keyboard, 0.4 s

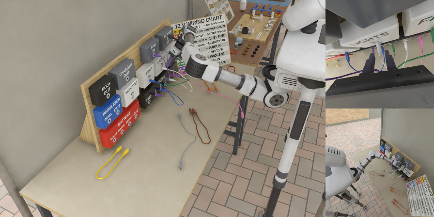R -3 832 1494, -52 86 2, 45 25 86, 28. Base. Camera 1051, -3 61 79, 100 4 0

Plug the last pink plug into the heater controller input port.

> d56 r33 s20 i2 q4 l3 x10
